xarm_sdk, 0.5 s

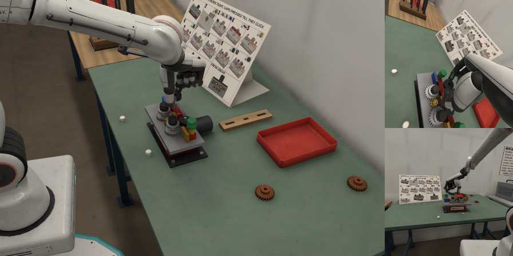R 513 213 129, 0 1 -100, 52 85 0, 17, tips 23 38 154, 25 90 156, 9 64 89, -14 60 80, -32 59 72. Base. Camera 358 -676 755, 17 75 -64, 98 -22 0
arm.set_servo_cartesian([512.6, 212.8, 128.9, 179.8, -0.3, 148.5])
arm.set_gripper_position(106)
arm.move_thumb(23.4, 38.5, 154.5)
arm.move_index(24.8, 89.7, 156.3)
arm.move_middle(9.2, 63.9, 89.5)
arm.move_ring(-14.4, 60.2, 79.8)
arm.move_little(-31.6, 59.3, 72.2)
base.move(0.0, 0.0, 0.0)

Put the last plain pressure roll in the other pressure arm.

arm.set_servo_cartesian([512.7, 211.6, 125.1, 180.0, -0.2, 148.5])
arm.set_gripper_position(12)
arm.move_thumb(24.5, 45.8, 151.9)
arm.move_index(25.9, 83.1, 153.4)
arm.move_ring(-14.7, 60.6, 79.7)
arm.move_little(-31.2, 59.3, 72.0)
